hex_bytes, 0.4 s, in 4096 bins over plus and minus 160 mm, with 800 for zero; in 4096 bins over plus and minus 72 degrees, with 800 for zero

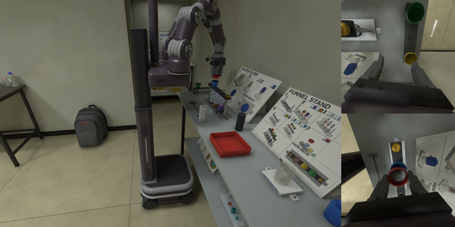R 330 301 1188, 0 100 -1, 97 0 23, 52. L 383 357 1398, -1 100 -1, 3 1 100, 74. Base. Camera 533, 0 46 89, 100 0 0

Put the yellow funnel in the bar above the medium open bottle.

83380A82B8008008008D7788A4E9A47FA7FD801282800800800
